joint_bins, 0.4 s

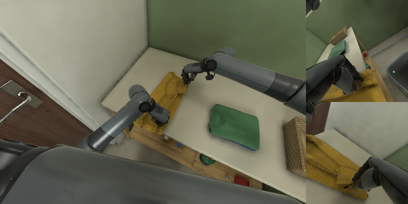R joints 62 56 -69 98 88 -46 -15, 605 -81 898, 0 0 -100, 42 91 0, 0, tips 15 41 124, 24 51 125, 6 53 125, -13 48 121. L joints 1 22 -34 127 48 -88 -45, 357 26 820, 0 0 -100, 9 100 0, 0, tips 15 -36 123, 23 -46 123, 6 -48 124, -13 -48 121. Torso joints 659. Base. Head 11 57. Camera 119 15 1400, 53 11 -84, 20 -98 0

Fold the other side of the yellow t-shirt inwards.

121 147 132 139 139 129 116 0 128 128 128 128 128 128 128 128 128 128 128 128 136 116 112 133 115 122 148 0 128 128 128 128 128 128 128 128 128 128 128 128 127 128 128 128 128 128
